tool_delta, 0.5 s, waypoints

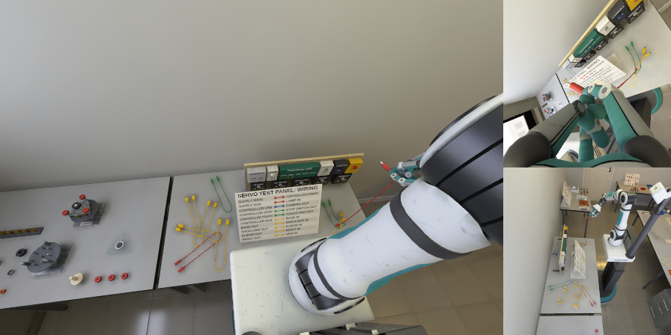R 437 496 354, -41 76 50, -6 53 -85, 14, tips 0 31 90, 5 -5 143, -1 -7 126, -6 3 143, 15 5 107. Base. Camera 1876, 0 80 60, 100 0 0

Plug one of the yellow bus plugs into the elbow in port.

R541481460506510513510t500497510i483511485m490492483r515488485l504501487 B500500500
